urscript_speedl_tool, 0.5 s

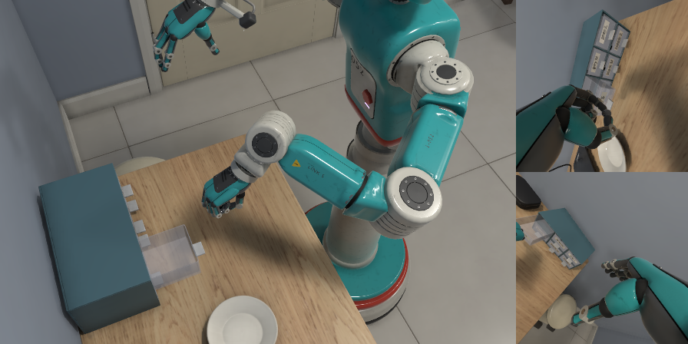R -96 545 577, 0 100 0, -92 0 -40, 63, tips 10 -8 81, 14 69 82, 3 70 83, -8 70 80, -19 69 68. L -50 725 431, 8 98 -19, 99 -4 17, 2, tips 11 -21 72, 12 -38 73, 4 -28 48, -7 -27 43, -14 -26 39. Camera 842, 0 82 57, 100 0 0

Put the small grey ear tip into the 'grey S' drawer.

speedl(in_tool([0.000, 0.000, 0.000, 0.00, 0.00, 0.00]), a=5) # right
rq_move(0) # right
set_thumb([0.000, 0.000, 0.000]) # right
set_index([0.000, 0.000, 0.000]) # right
set_middle([0.000, 0.000, 0.000]) # right
set_ring([0.000, 0.000, 0.000]) # right
set_little([0.000, 0.000, 0.000]) # right
speedl(in_tool([-0.050, -0.081, -0.008, -0.01, -0.17, 0.23]), a=5) # left
rq_move(254) # left
set_thumb([0.000, 0.000, 0.000]) # left
set_index([0.000, 0.000, 0.000]) # left
set_middle([0.000, 0.000, 0.000]) # left
set_ring([0.000, 0.000, 0.000]) # left
set_little([0.000, 0.000, 0.000]) # left
